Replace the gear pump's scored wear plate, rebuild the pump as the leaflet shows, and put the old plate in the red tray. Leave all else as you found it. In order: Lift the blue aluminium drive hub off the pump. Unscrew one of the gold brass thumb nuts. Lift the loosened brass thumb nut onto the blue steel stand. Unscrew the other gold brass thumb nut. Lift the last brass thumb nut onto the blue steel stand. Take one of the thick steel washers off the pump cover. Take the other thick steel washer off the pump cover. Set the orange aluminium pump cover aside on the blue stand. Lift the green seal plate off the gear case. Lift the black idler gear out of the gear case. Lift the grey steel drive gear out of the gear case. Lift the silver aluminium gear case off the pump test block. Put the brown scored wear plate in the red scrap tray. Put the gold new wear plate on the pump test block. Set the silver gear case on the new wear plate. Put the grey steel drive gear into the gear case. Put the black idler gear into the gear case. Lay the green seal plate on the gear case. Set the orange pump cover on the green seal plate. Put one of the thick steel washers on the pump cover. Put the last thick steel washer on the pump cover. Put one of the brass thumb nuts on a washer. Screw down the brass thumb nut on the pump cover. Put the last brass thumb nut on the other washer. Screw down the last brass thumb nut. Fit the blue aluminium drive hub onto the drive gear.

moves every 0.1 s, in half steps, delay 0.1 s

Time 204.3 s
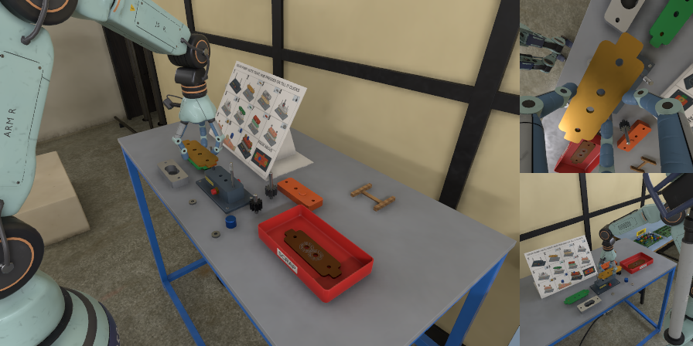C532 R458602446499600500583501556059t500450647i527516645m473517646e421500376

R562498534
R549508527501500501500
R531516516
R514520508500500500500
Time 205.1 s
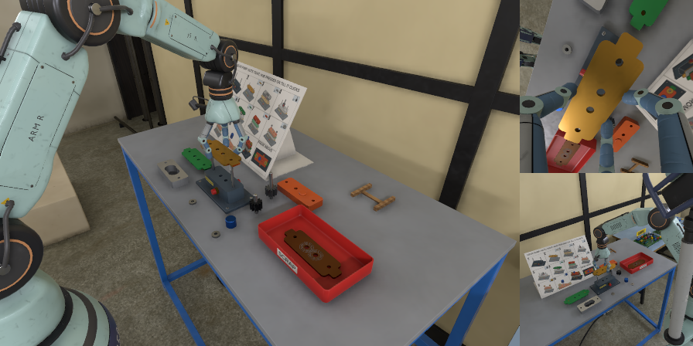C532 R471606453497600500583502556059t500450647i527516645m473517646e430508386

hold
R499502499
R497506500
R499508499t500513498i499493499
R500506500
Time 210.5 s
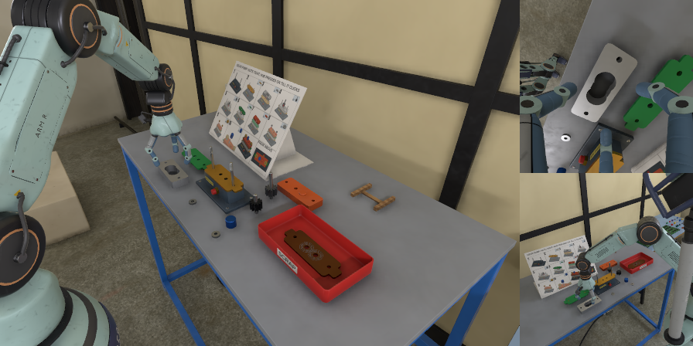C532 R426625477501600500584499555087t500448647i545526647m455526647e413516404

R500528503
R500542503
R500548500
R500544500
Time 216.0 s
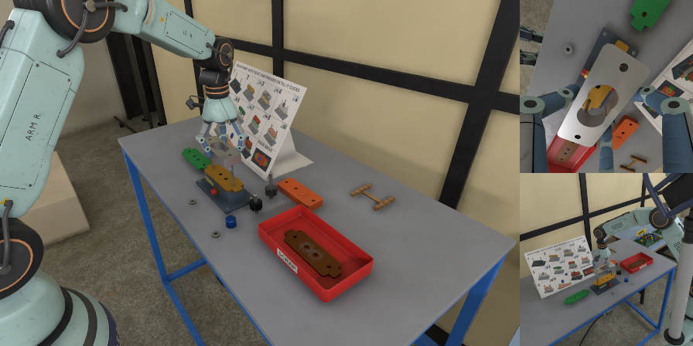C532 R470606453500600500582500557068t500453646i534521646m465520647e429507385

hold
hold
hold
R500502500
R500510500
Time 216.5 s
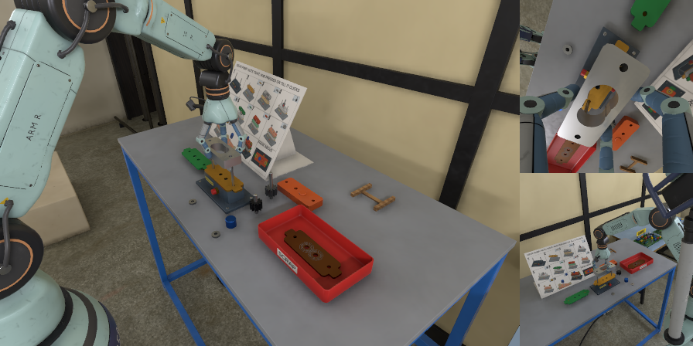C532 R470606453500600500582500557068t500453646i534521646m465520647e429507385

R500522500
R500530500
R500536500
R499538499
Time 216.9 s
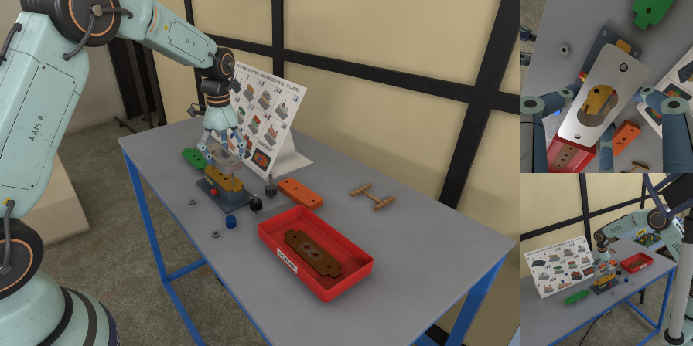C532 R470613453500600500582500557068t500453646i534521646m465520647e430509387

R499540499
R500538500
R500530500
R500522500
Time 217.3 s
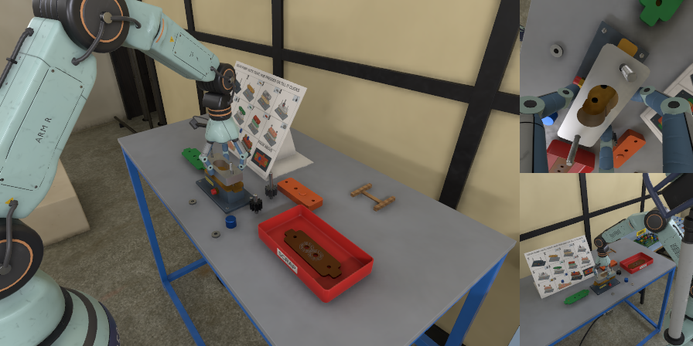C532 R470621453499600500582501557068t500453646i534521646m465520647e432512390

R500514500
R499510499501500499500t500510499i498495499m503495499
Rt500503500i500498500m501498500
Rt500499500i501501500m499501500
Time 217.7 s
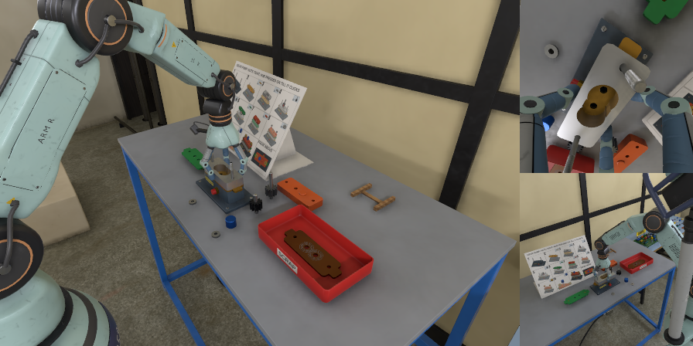C532 R470624453500600501582499557069t500453647i534521646m465521646e432513390

R500502500t500497500i503501500m497501500
Rt500495500i505502500m495502500
Rt500495500i509503500m491504500
Rt500498500
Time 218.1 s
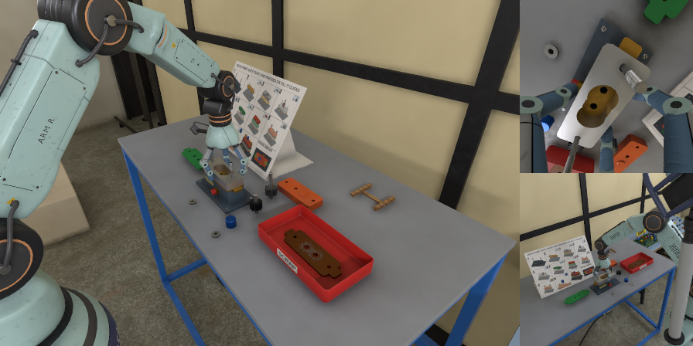C532 R470624453500600500582500557079t500448647i539523646m461523647e432513390

Rt500502500i504502500m496502500
hold
hold
R500490500
R500476500t500506500i495497500m505497500
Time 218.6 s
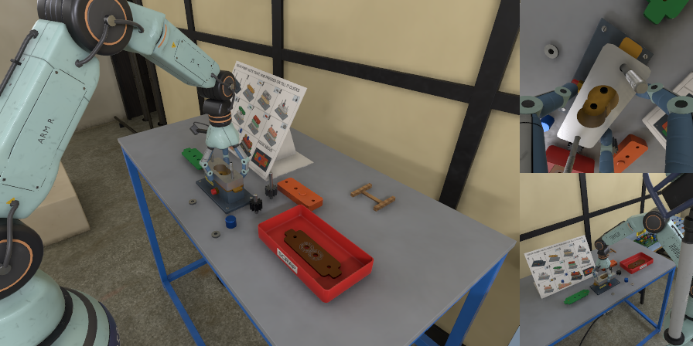C532 R470624453500600500582500557084t500450647i543525646m457525647e432513390

R504458498t500512500i490494500m510494500
R510446496t500512500i490494500m510494500
R527440490500506500500t500498500i490494500m510494500
R544440484499512501500i490494500m510494500
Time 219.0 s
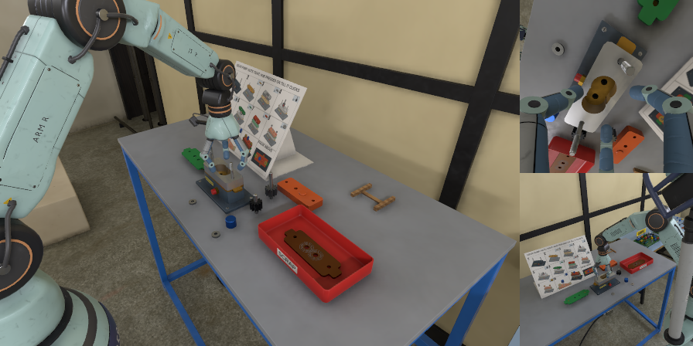C532 R471616453500600501582499557065t500460647i535521647m464521647e431510387

R562446476499516501500t500492500i490494500m511494500
R572456472500518500500i490494500m511494500
R580480469499520499500i490494500m511494500
R583506469499520499500t500504500i498499499m502499499
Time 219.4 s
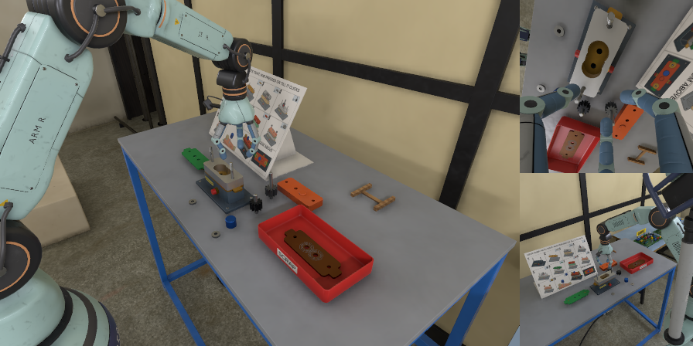C532 R485603447500600501589500546050t500452647i523513647m478513647e436510383

R574530472499518501500t500509499i495497497m505497497
R558540478500514500500t500510500i496498500m503498500
R536534485499510499500t500512500i498499501
R521520492499506499500t500511500i499499501
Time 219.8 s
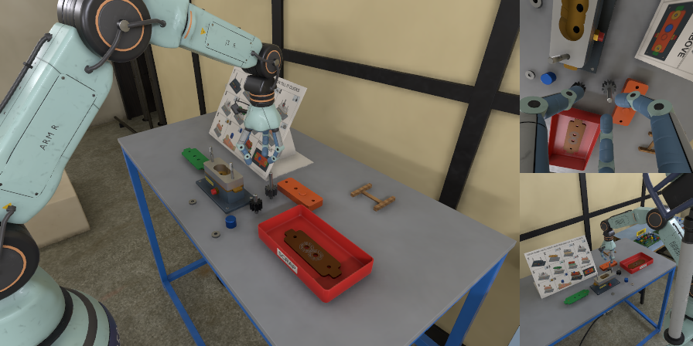C532 R499610441499600500594501535036t500461646i517510646m483510646e444515384

R510510496t500512500i498499500
Rt500512500i498499500
R500500500501500499500t500512500
Rt500502499i496497499m504497498
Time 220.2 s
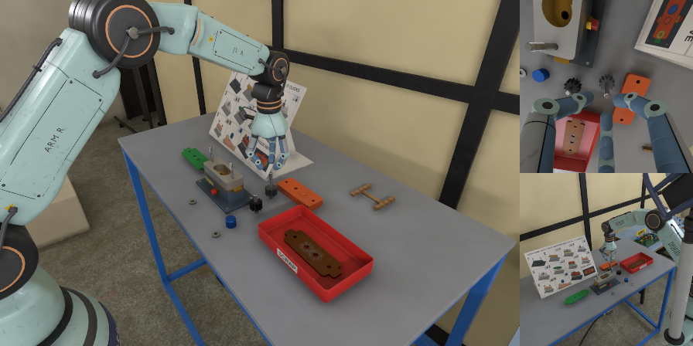C532 R501612441500600499594501533024t500476647i516509646m484509647e444516384

Rt500504500i500500501m501500500
R500502500t500503499i496498498m504498498
R499512501t500502499i499499499m502499499
R499524501t500501500i501501500m498501500
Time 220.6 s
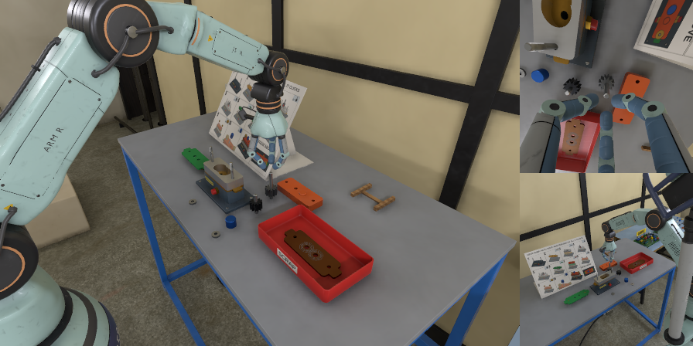C532 R501612441500600500595500533017t500482646i513508646m487508646e445516384

R501536501t500500501m497501501
R501542501
R501536501
R500528500
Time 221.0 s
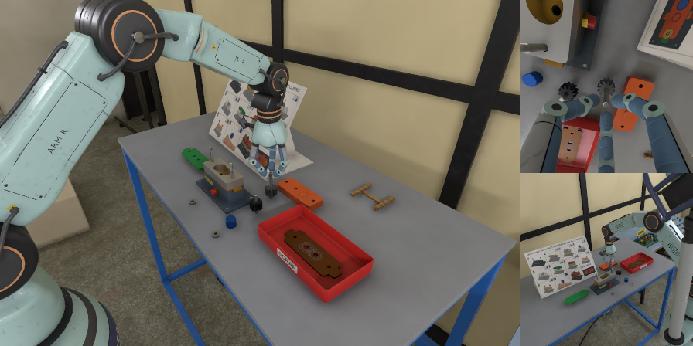C532 R501620441500600500594500533019t500482647i515509646m485509646e446519386

R500516500
hold
hold
Rt500505500i497498501m503498501
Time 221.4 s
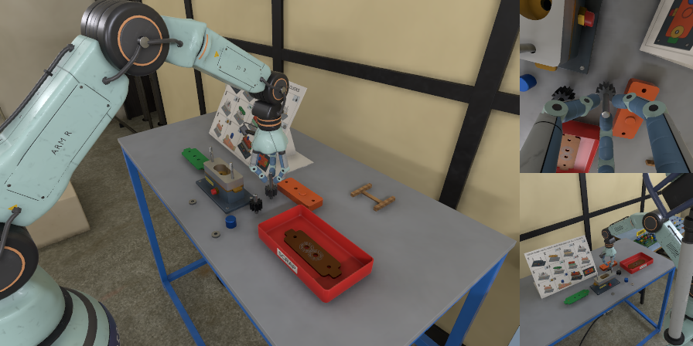C532 R501623441500600500594500533019t500482647i515509646m485509646e447520386

hold
Rt500505500i496497500m504498500
Rt500505500i495497500m505497500
Rt500505500i495497500m505497500
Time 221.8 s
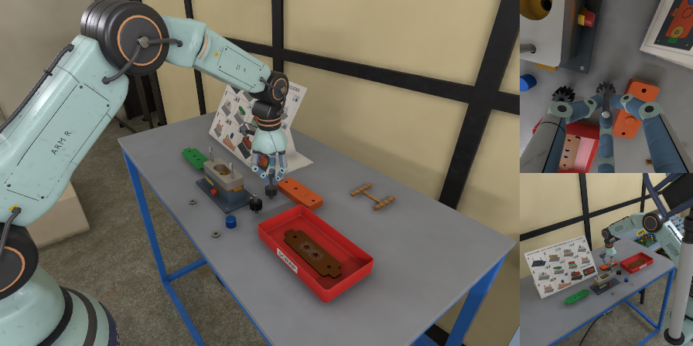C532 R501623441500600500594500533009t500488647i511506647m488506647e447520386

Rt500505500i495497500m505498500
Rt500503498i496498497m504498497
Rt500507495i489494493m510494493
Rt500512493i484491489m516491489
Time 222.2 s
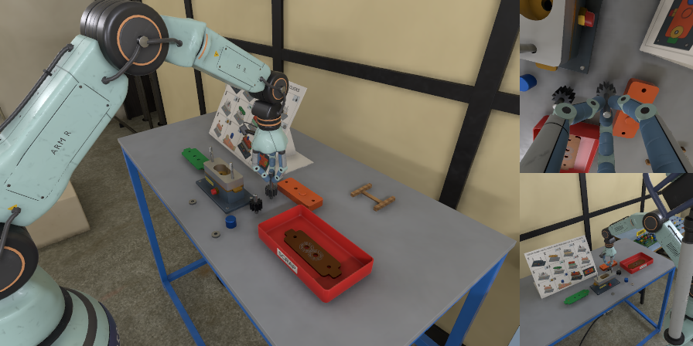C532 R501623441500600500594500533006t500490647i509505647m490505647e447520386

Rt500513493i483490489m517491489
Ri484491489
Rt500511494
hold
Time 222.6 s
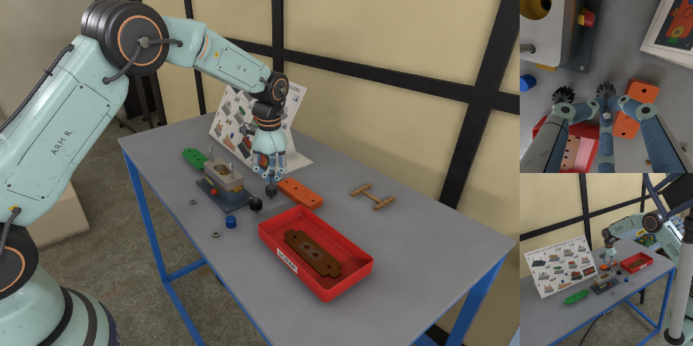C532 R501623441500600500594500533004t500491646i509505646m490505646e447520386

hold
R500494500
R500488500
R499480499
R499474499
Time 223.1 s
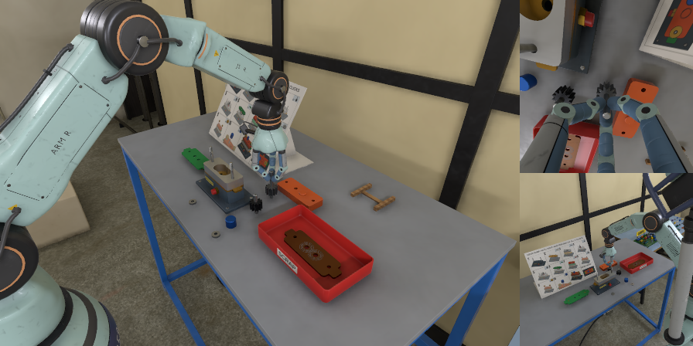C532 R501621441500600500594500533004t500491646i509505646m490505646e446519386

R500476500
R500484500
hold
hold
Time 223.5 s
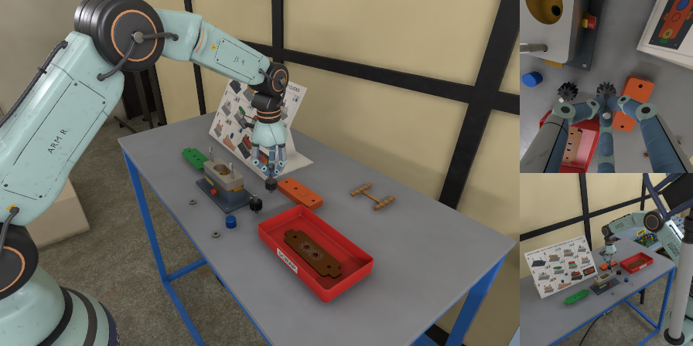C532 R501617441500600500594500533004t500491646i509505646m490505646e446518385

hold
R492492503
R482482507
R465466513
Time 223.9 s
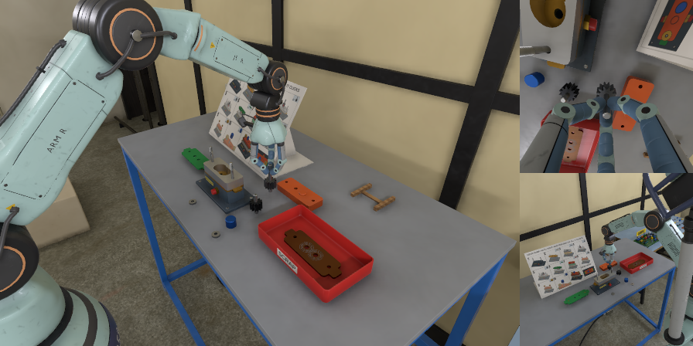C532 R500616441500600500594500533004t500491646i509505646m490505646e445517385

R448452519
R434442523
R427440524499500499500
R420454529
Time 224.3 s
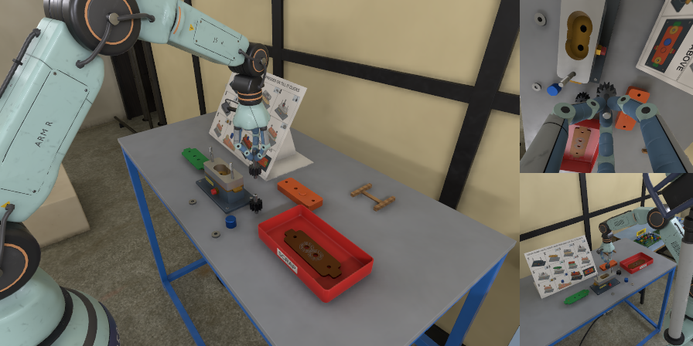C532 R489606446500600500594500533004t500491646i509505646m490505646e438511384

R414472531501500499500
R414488531
R423496528500500500500
R447508521
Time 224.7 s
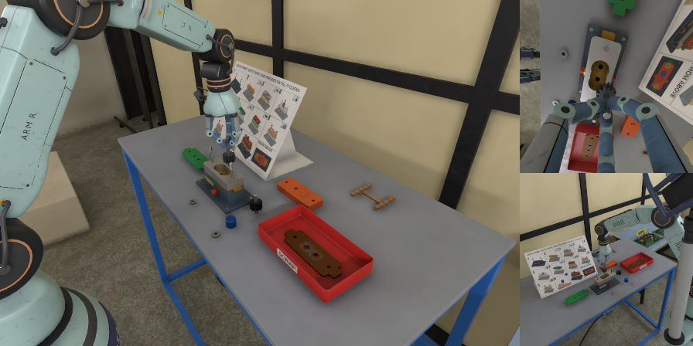C532 R471601452502600500594498533004t500491646i509505646m490505646e428506383

R469518512
R489524503
R497522500
R500514500
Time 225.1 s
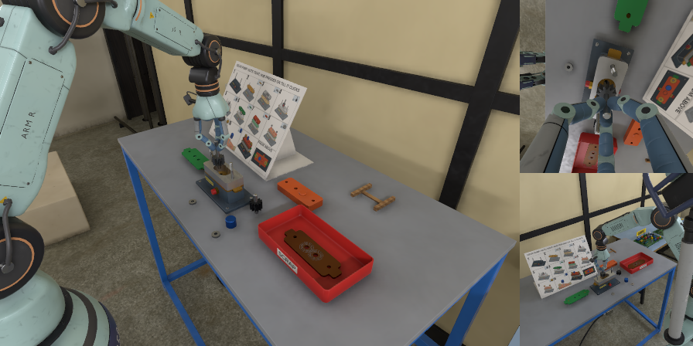C532 R465605454502600500594498533004t500491646i509505646m490505646e426506385

R500504500
hold
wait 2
R501502501
hold
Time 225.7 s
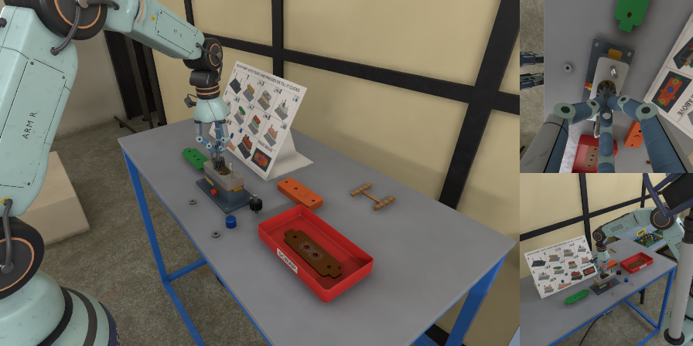C532 R465606454502600500594498533004t500491646i509505646m490505646e426506385

R501502501
hold
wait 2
R500500500
R500502500
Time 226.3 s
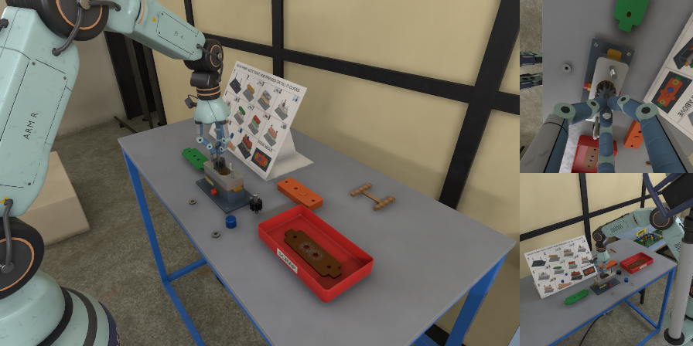C532 R465606455502600500594498533004t500491646i509505646m490505646e426506385

R500504500
R500504500
hold
hold
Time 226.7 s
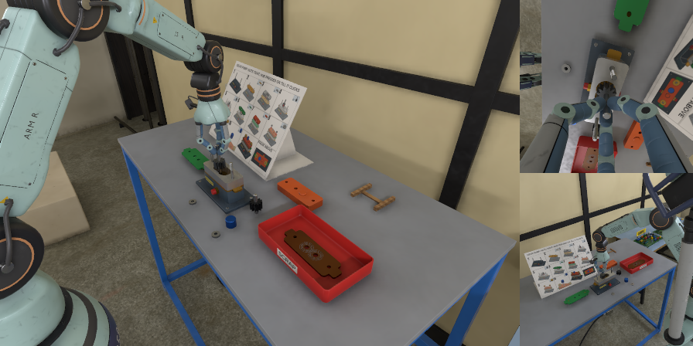C532 R465607455502600500594498533004t500491646i509505646m490505646e427507386

R500504500
R500506500
hold
hold
R500496500
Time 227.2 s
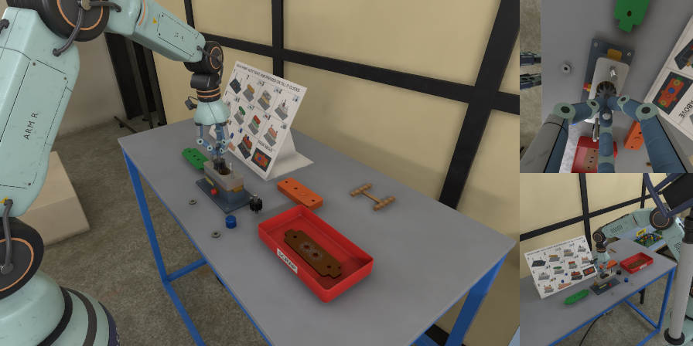C532 R465608454502600500594498533004t500491646i509505646m490505646e427507386

R500490500
hold
hold
R500498500
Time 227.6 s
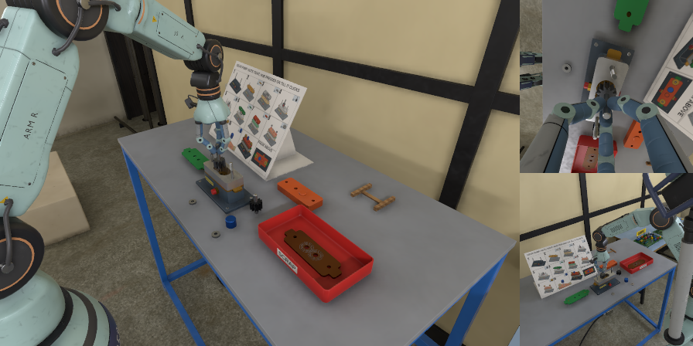C532 R465606454502600500594498533004t500491646i509505646m490505646e426506385

hold
hold
hold
R499498499
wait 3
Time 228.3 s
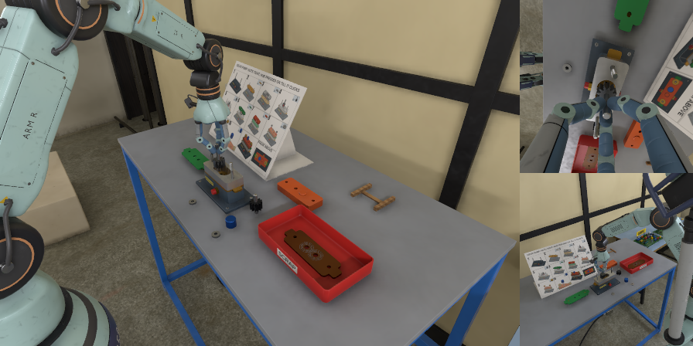C532 R465606454502600500594498533004t500491646i509505646m490505646e426506385

R500502500
R500504500
R500506500
R500506500
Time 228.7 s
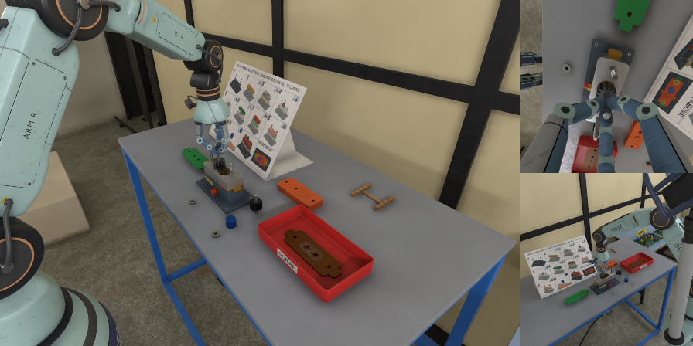C532 R465607454502600500594498533004t500491646i509505646m490505646e426506385

hold
hold
R500496500
R500492500
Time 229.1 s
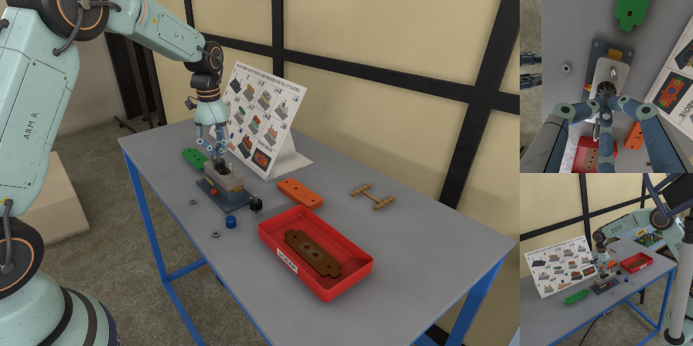C532 R465607454502600500594498533004t500491646i509505646m490505646e426506385

R500492500
hold
Ri485492491
hold
